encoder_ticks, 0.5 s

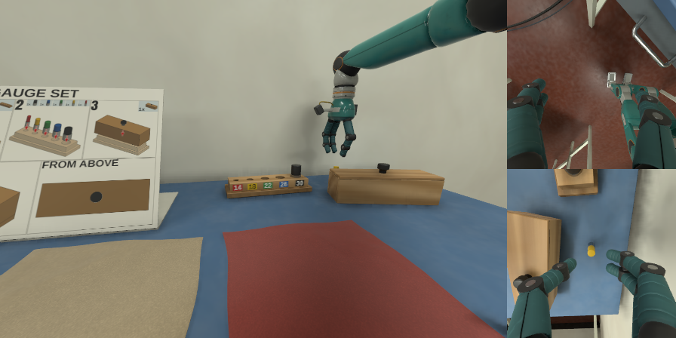R joints 75 98 -76 59 109 -82 13, 408 -677 969, 1 0 -100, 82 -57 1, 43, tips 0 -31 145, 12 29 146, -12 29 147. L joints 15 97 -7 133 -89 81 -43, 301 364 917, 0 0 -100, 0 -100 0, 126, tips 0 75 145, 12 -74 147, -12 -74 147. Torso joints 464. Base. Head -46 14. Camera 172 -67 1062, 67 -70 -25, -72 -70 0
2905,3162,1188,2719,3287,1112,2194,43,0,-31,145,12,29,146,-12,29,147,2220,3154,1969,3567,1037,2974,1562,126,0,75,145,12,-74,147,-12,-74,147,464,0,0,2048,1526,2212

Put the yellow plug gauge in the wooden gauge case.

2887,3158,1186,2708,3294,1127,2181,36,0,-27,144,12,26,146,-12,25,146,2221,3153,1968,3567,1037,2975,1563,126,0,75,145,12,-74,147,-12,-74,147,464,0,0,2048,1526,2211
